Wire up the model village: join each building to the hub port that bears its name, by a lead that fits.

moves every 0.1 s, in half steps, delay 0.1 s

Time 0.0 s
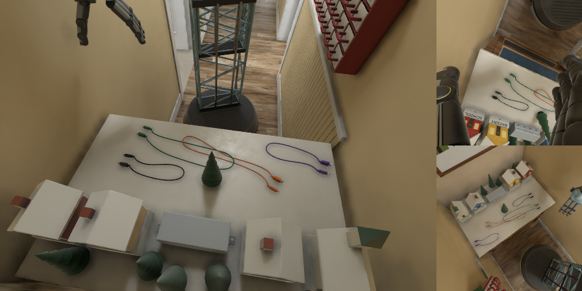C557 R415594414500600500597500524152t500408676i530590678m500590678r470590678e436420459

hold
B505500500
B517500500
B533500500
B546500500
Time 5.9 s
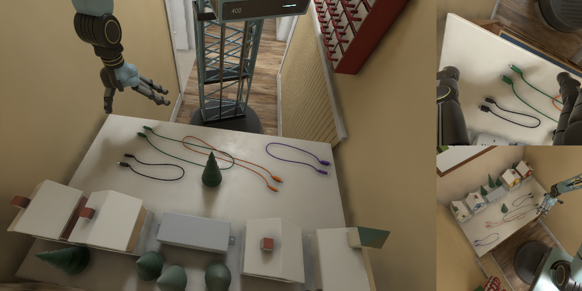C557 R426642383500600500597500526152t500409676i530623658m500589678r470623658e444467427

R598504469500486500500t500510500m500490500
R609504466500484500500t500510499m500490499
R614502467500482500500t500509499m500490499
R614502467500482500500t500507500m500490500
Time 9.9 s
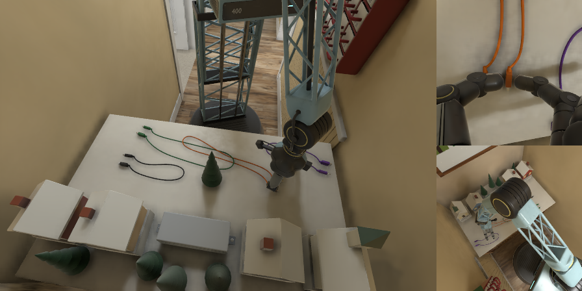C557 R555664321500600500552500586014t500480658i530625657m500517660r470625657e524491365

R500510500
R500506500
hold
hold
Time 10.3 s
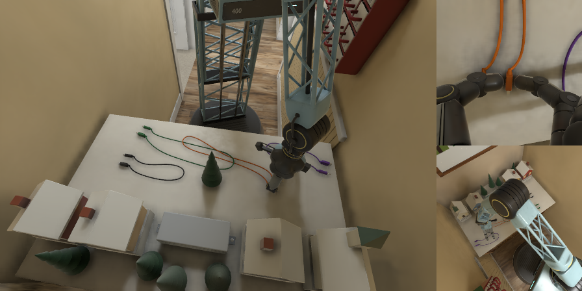C557 R555666321500600500552500586014t500480658i530625657m500517660r470625657e525493364

hold
R500500503
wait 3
Rt500504500m500496500
R500502503501498499500t500505500m500495500
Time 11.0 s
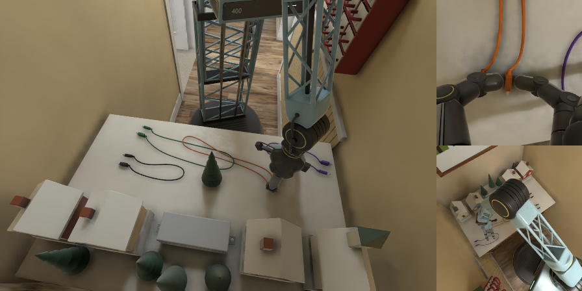C557 R555666321500600500552500586014t500480658i530625657m500517660r470625657e525493364

Rt500505500m500495500
Rt500504500m500495500
Rt500499499m500499499
R500500500t500501498i500497502m500496497r500497502
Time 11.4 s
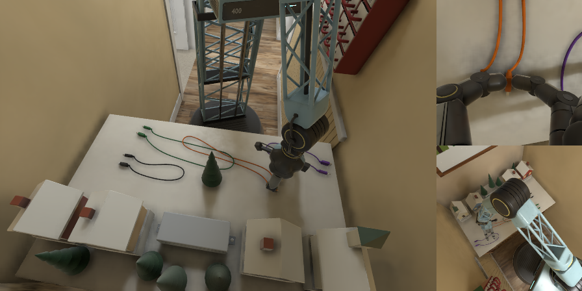C557 R555666322500600500551500586005t500484658i530625657m500513661r470625657e524493364

R497498500t500503497i500493506m500493495r500493506
R486492508i500493506r500493506
R473486518t500504498i500492506m500493497r500492506
R469494519i500492506r500492506
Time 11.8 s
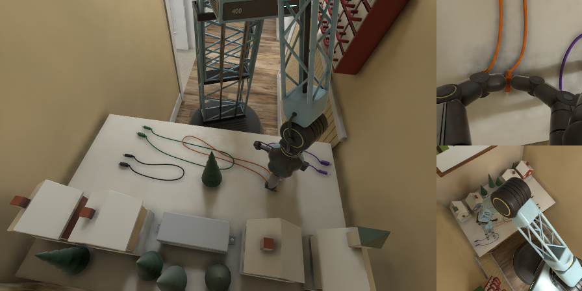C557 R553665323500600500551500586005t500484657i530618662m500512659r470618662e524493364

R473508515499500501500t500503499i500495503m500495498r500495503
R486512508t500501499i500502499m500499499r500502499
R497504503t500499500i500506496m500501500r500506496
hold
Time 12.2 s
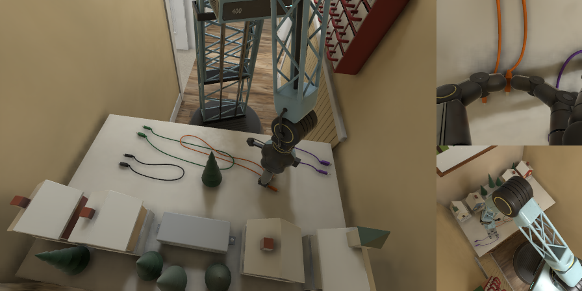C557 R549666325500600500551500586005t500484657i530613666m500512659r470613666e522491365

Rt500499500m500501500
Rt500498500
Rt500497500m500503500
hold
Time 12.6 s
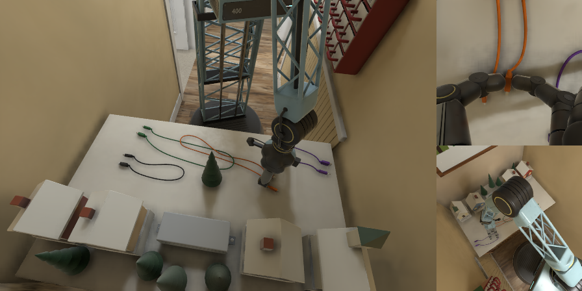C557 R549666326500600500551500586008t500482657i530619662m500513660r470619662e522491365

Rt500499500i500502498m500503500r500502499
Ri500504497m500502500r500504497
Ri500505496m500502500r500504496
Rr500504497
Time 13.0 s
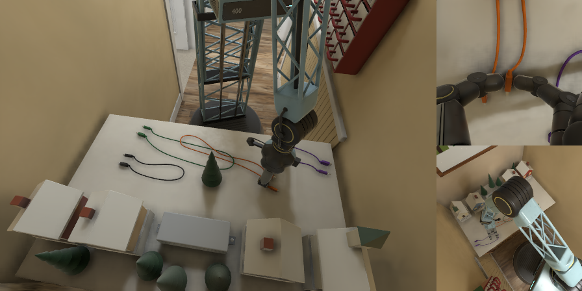C557 R549666326500600500551500586013t500480657i530621660m500516660r470621660e522491365

R500498500i500502498r500503497
R500490500
R500480500i500502498
R499472499i500504496
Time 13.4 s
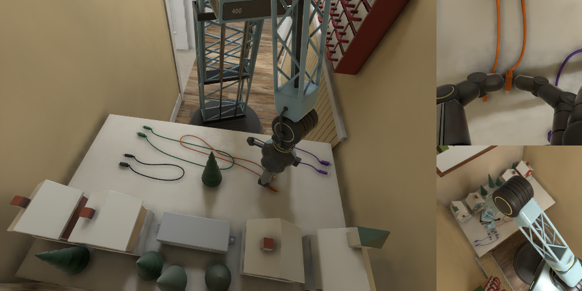C557 R549665325500600500551501586014t500480657i530622660m500517660r470624657e522491365

R499468499i500504496
R499478499
R500490500i500504496
Ri500503497
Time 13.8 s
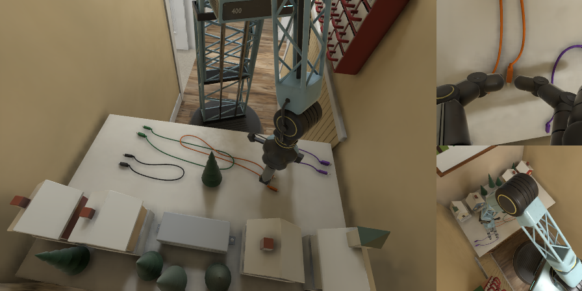C557 R548660325500600500551501586014t500480657i530622660m500517660r470624657e520486368

hold
hold
R503506500500506500500
R504514501500510500500i500503497
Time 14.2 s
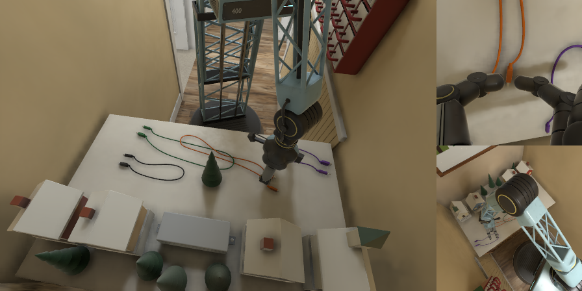C557 R549660325500600500551500586014t500480657i530621660m500517660r470624657e520486368

R504522501500508500500
R501526501
R500524500i500503497
R499516501
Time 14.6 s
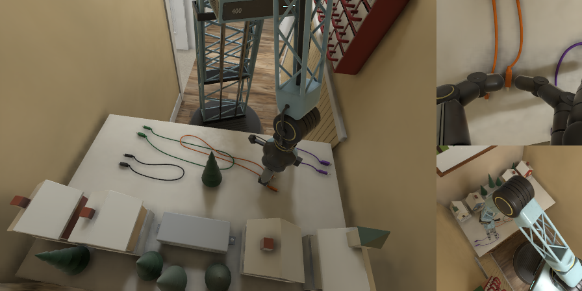C557 R549664325500600500555500583014t500480657i530620661m500517660r470624657e523489366

R500510503i500503497
Ri500503497
R500502500i500506495
hold
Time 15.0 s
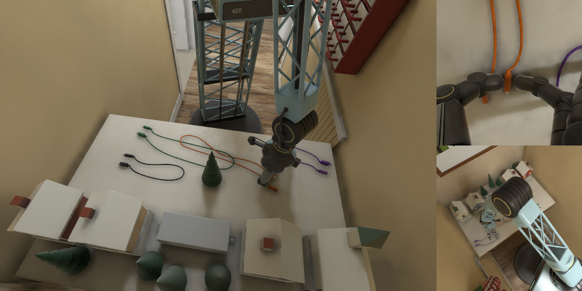C557 R549666326500600500555500583014t500480657i530618663m500517660r470624657e523491365

Ri500505496
Ri500503497
hold
hold
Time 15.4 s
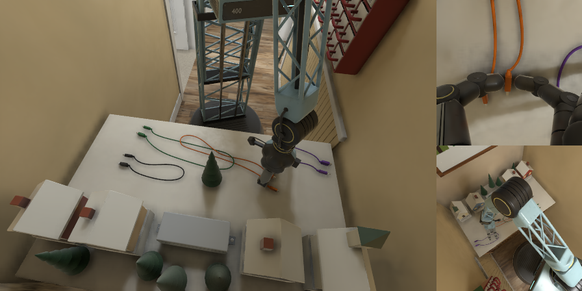C557 R549666326500600500555500583014t500480657i530623658m500517660r470624657e523491365

R500500500t500501500m500499500
R500502500499500499500t500505500m500496500
hold
Rm500495500
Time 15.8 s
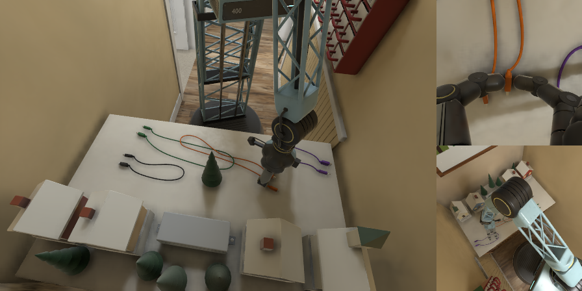C557 R549667326500600499555501583009t500483657i530625657m500515660r470624657e523491365

Rt500499500m500499500
Rt500500499i500499501m500497499r500499501
R503498503t500503498i500494505m500494497r500494505
R511492514t500505498i500493506m500492496r500493506
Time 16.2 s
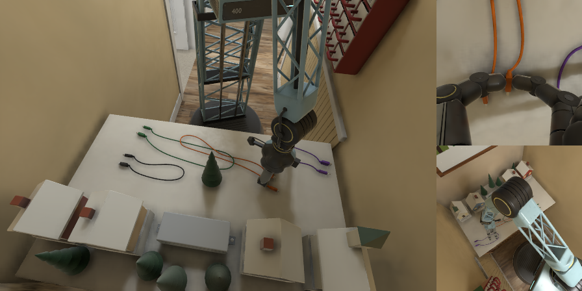C557 R549666326500600499555501583007t500483657i530624657m500513660r470624658e523491365

R519486529i500492506r500492506
R524494533i500492506r500492506
R521508527501500501500i500494505r500494505
R513510516t500502499i500499501m500496498r500499501
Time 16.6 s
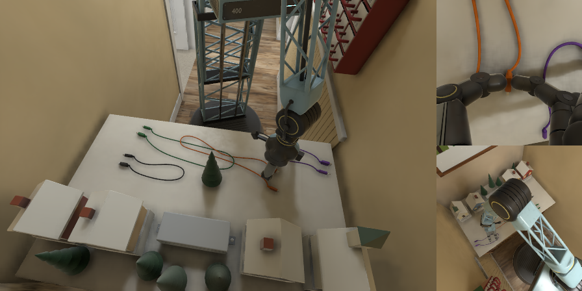C557 R553665331500600499555501583005t500484657i530614665m500512659r470614665e527488366

Rt500499500i500507495m500501500r500507495
Rt500496500i500511491m500505500r500511491
Rm500505500r500510492
Rt500497500m500504500
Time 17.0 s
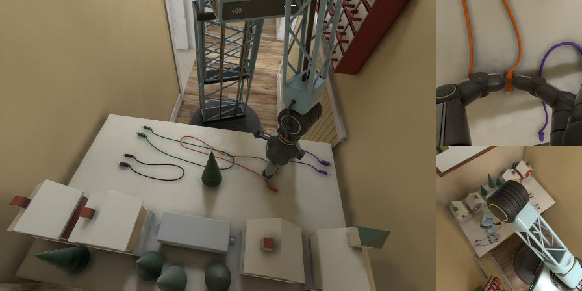C557 R554666332500600500555500583010t500482657i530621660m500515660r470621660e530489366

Ri500504496
R500500500
hold
Ri500504496
R500498500
R500490500
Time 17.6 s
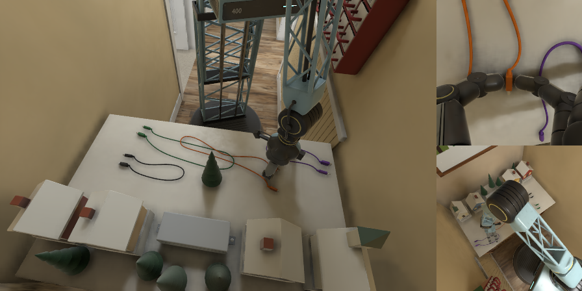C557 R554666332500600500555500583014t500480657i530622660m500518660r470625657e530489366

R500482500
R499472501
R499468501
R499478501
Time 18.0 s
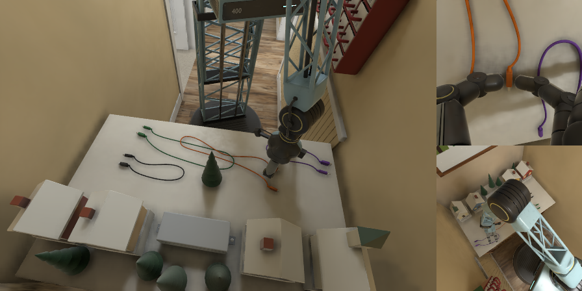C557 R554663332500600499555501583015t500480657i530622659m500518660r470625657e529486368

hold
R500500500
hold
R501500501501498499500t500502500i500503497m500499500
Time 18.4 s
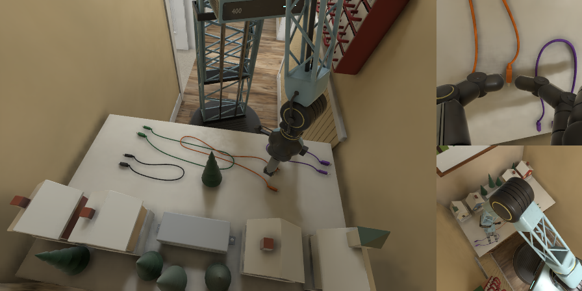C557 R554660332500600500555501583015t500480657i530622659m500518660r470625657e528484369

R506504506501490499500t500505500m500495500
R507510510500484500500
R507514510500486500500t500504500m500495500
R503516506t500503500m500495500
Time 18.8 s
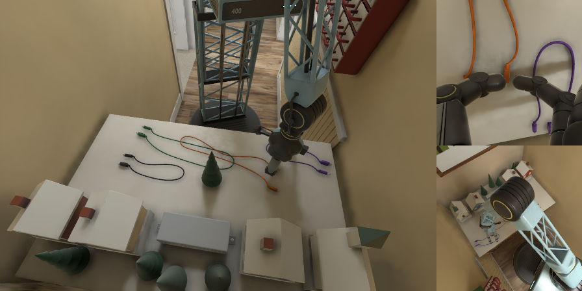C557 R555661333500600500550500587008t500484657i530621660m500515660r470625657e527485369

R497514500500500500500t500503500m500495500
R499510501t500504500m500495500
R501504501t500504500m500496500
Rt500504500
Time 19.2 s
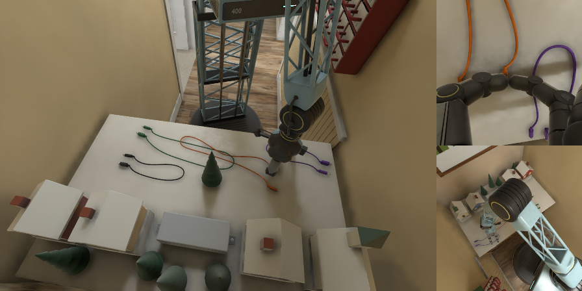C557 R555664334500600500548500588000t500487658i530621660m500509660r470625657e528487367

Rt500500499i500503497m500499499r500499501
Rt500500499i500502498m500498499
R500500500i500502498r500498502
R500504500i500502498
R500506500
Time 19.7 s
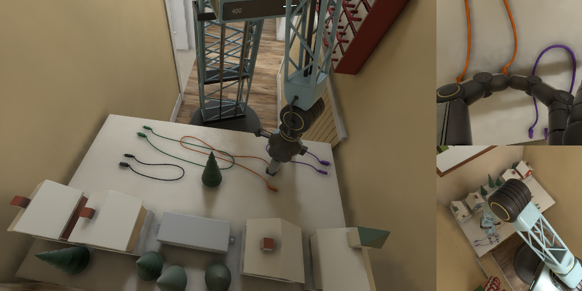C557 R555664334500600500548500588000t500488658i530620661m500508660r470624658e528487367

R500506500r500499501
R500506500
hold
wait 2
R500502500
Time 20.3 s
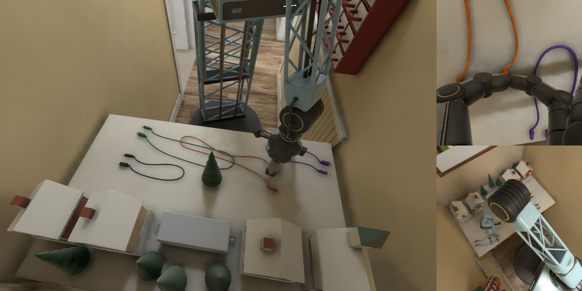C557 R555665334500600500548500588000t500488657i530618663m500508660r470622659e529488367

R500502500500500500500
R496500496
R494500491
R493500490
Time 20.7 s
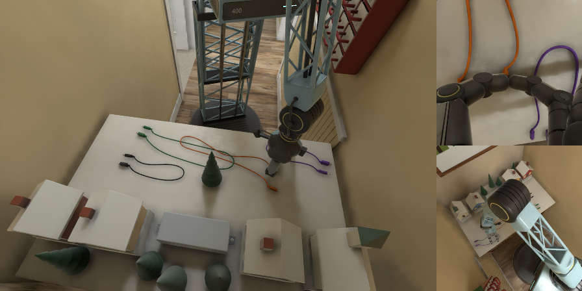C557 R554665333500600500548500588000t500488657i530618663m500508660r470622659e529488367

R493500490
R493502490
R493504490
R494506491
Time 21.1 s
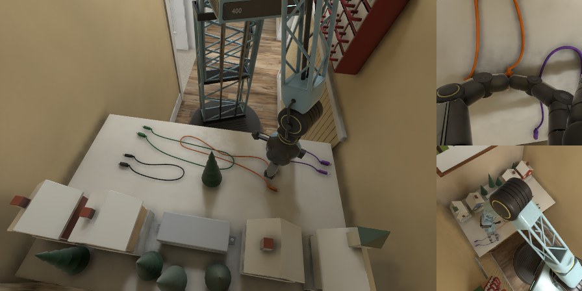C557 R553664331500600500548500588000t500488657i530618663m500509660r470622659e526488367

R496508493
R497510494
R499512499
hold
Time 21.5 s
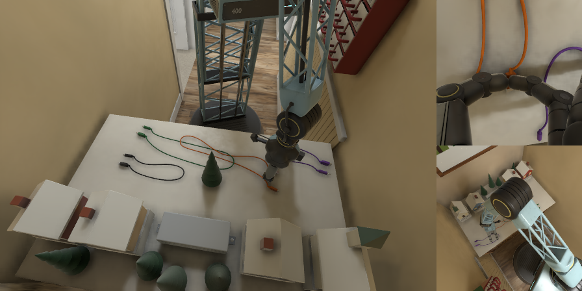C557 R552665330500600500548500588000t500487658i530618663m500508660r470622659e525489366

hold
R500502500
hold
R500502500500498500500i500505496
R500502503501492499500t500499500m500501500r500500499
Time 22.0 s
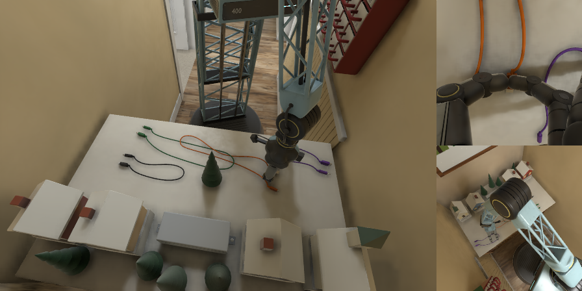C557 R552666330500600500548500588000t500487658i530618663m500508660r470622659e525490365

R500502506503488497500t500497500i500505496m500505500r500502498
R503502509t500496500i500504496m500507500r500504497
R507502510t500496501m500507501r500503497
R507502507t500496501m500506501r500503497
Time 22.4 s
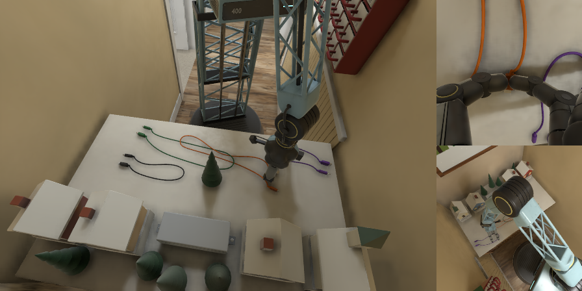C557 R553666331501600501543498590002t500485657i530623659m500511659r470621660e523491365

R503504503m500503501
R499506501m500501500
R499508501t500496502m500501500
R497506500t500495502
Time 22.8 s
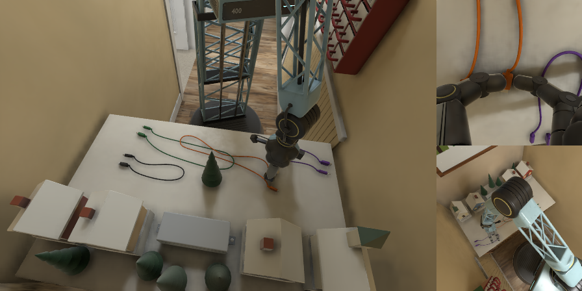C557 R553667331501600501543499590009t500484656i530624657m500516660r470624657e524491365

R496506499t500495503
R494508497
R496510496500498500500t500492504m500502500
R497510497501496499500t500491505
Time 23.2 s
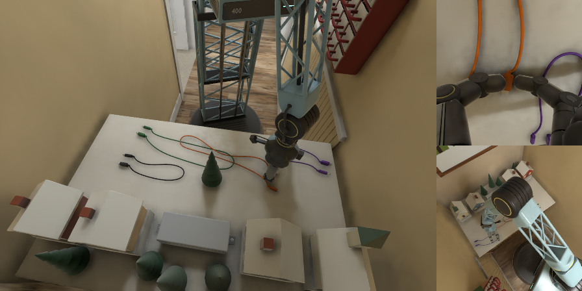C557 R553667331501600501543499590010t500483655i530624657m500517660r470624657e523491365

R499510499503492497500
R499510499504490496500t500490507
R499510499504488496500
R499510499504490496500t500490508
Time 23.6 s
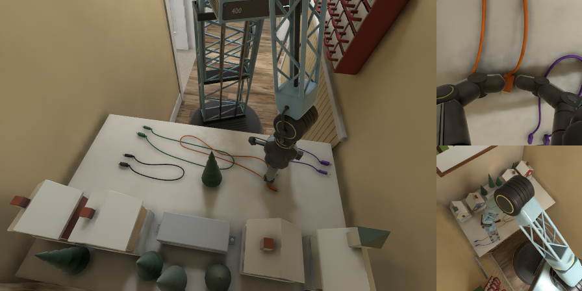C557 R553667331503600502538497592014t500482654i530624657m500518660r470624657e519492365

R499510499503490494500t500490509
R500510500t500489509
hold
Rt500496504
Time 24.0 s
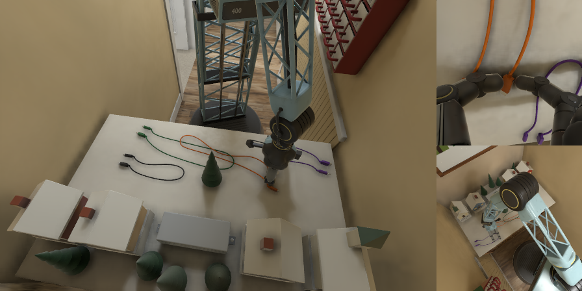C557 R552667331506600503532495595019t500477659i530625657m500519660r470624657e513494364

Rt500500501
Rt500503499m500498500
Rt500507498m500495500
Rm500495500
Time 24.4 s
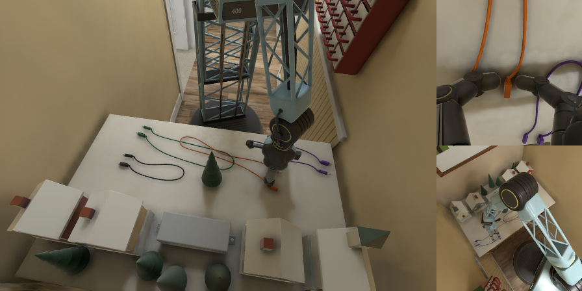C557 R552668331505600504532495595020t500475660i530625657m500518660r470624657e514494364

Rt500505499m500495500
Rt500504500m500495500
Rt500504500m500495500
Rt500499499m500499499
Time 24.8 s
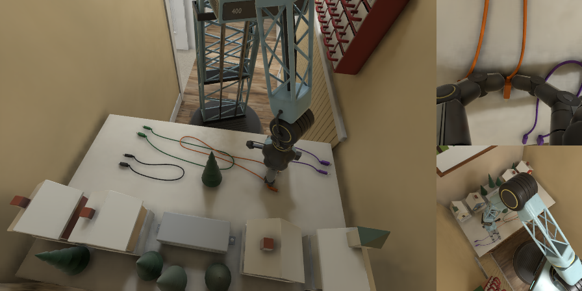C557 R552668331505600504532495595009t500481658i530625657m500513660r470624657e513495364

Rt500504497i500497503m500491495r500497503
Rt500509495i500493506m500484491r500493506
Ri500493506m500485492
Rt500505498i500492506m500492496r500492506
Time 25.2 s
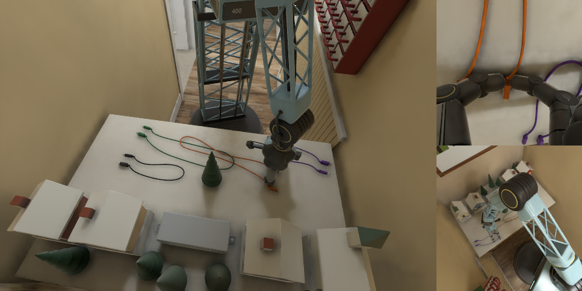C557 R553668331506600504532494595004t500482657i530622659m500510660r470622660e513495364

R500496500t500505498i500492506m500491496r500492506
R500492500i500492506r500492506
R500484500i500492505r500492505
R500478500t500506498i500492505r500492505
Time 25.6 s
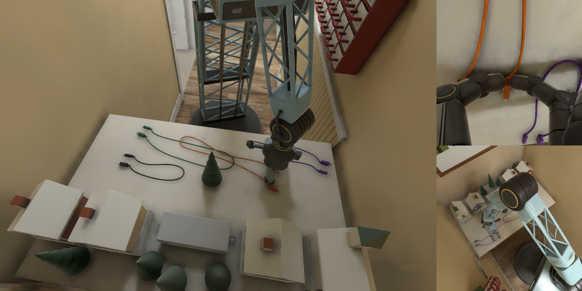C557 R553668331506600504532494595004t500483658i530612667m500510660r470612667e513494364

R500470500i500492505r500492505
R499468499i500492505r500492504
R500476497
hold
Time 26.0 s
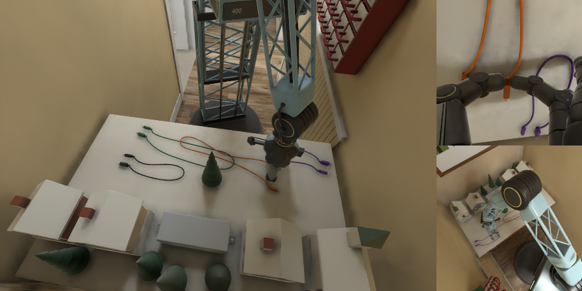C557 R552662331505600504532495595004t500483658i530603673m500510661r470602673e512490366

R501500501t500506497i500498501r500496502
hold
R499502501501502501500
R501508501501510501500
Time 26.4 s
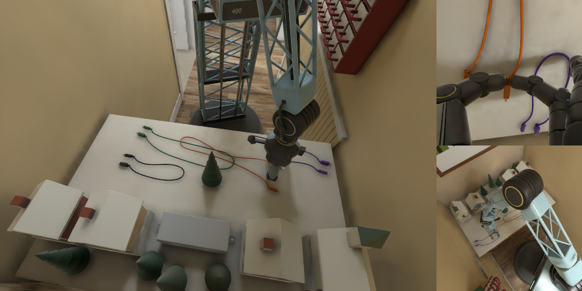C557 R553661331505600504532494595004t500483658i530599675m500510661r470596676e511489367

R503516503501518504500
R501518504500524506500i500499500m500489494r500499500
R500518506500524506500t500508496m500487493
R501520507t500509495i500499500m500485491
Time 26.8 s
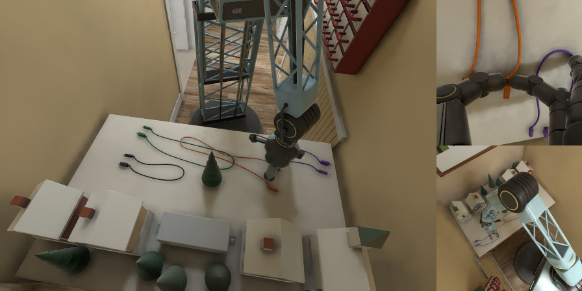C557 R553664331503600504545495589004t500483658i530598675m500510661r470595676e516490366

R501520510t500510494i500498501m500484490
R501516507t500509495i500497501m500485491
R500514506500502500500
Rt500506497i500505497m500490494r500506497
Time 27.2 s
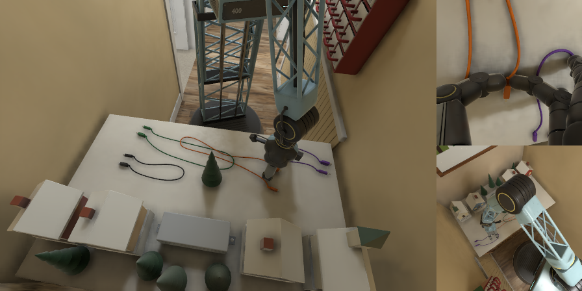C557 R553667332503600506548493587004t500483658i530596676m500510660r470595676e518492365

Rt500501499i500512494m500500498r500519490
Rt500497500i500517490m500507500r500520489
Ri500522485m500507500r500522485
Rt500497500i500522483m500507500r500512490
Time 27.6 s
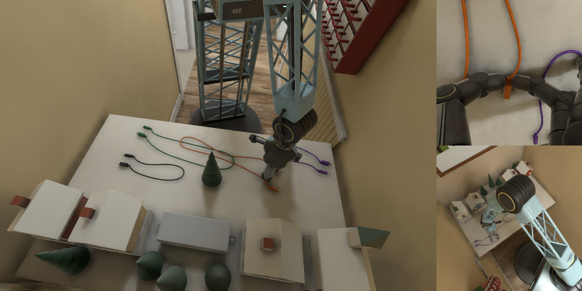C557 R553668333503600506549493587009t500482658i530610668m500514660r470614666e517494364

Ri500513490m500503500r500508493
Ri500504497r500504496
R500498500m500499500r500503497
R500490500i500498502r500505496
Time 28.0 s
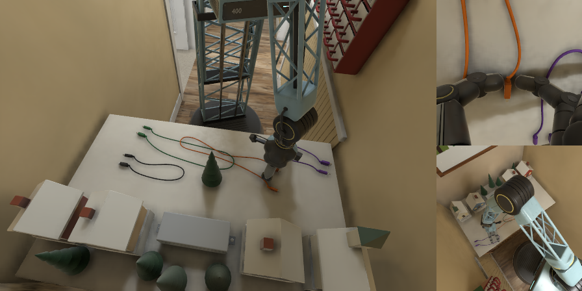C557 R553668333503600505549494587015t500480657i530626656m500518660r470621661e519493364

R500480500i500499501r500503497
R499466501
R499458501t500501500r500505496
R500470500r500503497
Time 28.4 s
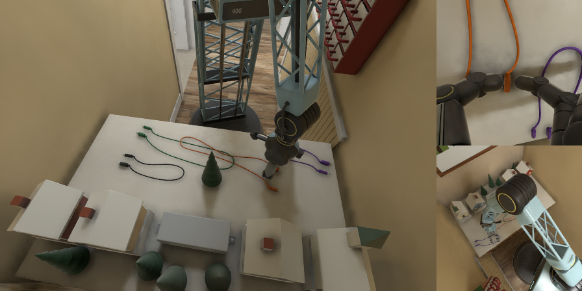C557 R553663333503600504549495587015t500480658i530625657m500518660r470620661e519490366

hold
Rr500505496
R500500500r500503497
R500500500499500501500t500501500m500498500r500505496
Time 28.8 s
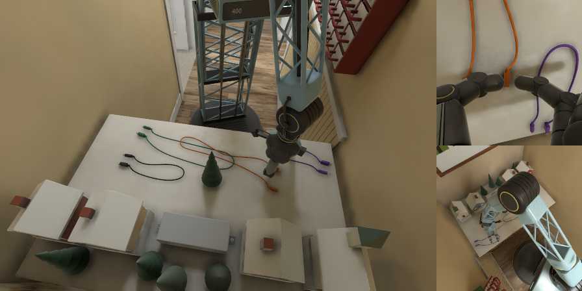C557 R553661333503600505549495587014t500480657i530625657m500518660r470621660e518487368

R510504502494496503500t500505500m500495500
R520508500490492504500m500495500
R517510500493494504500m500495500
R506512500t500504500m500495500
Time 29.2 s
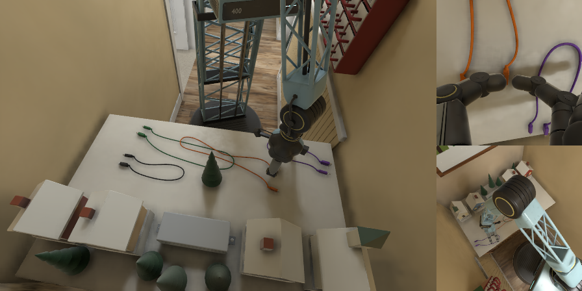C557 R555661333501600500546499589006t500484658i530625657m500513660r470622659e524486368

R497514500499500501500m500495500
R500510500t500504500m500495500
Rt500504500m500497500
Rt500501500m500499500
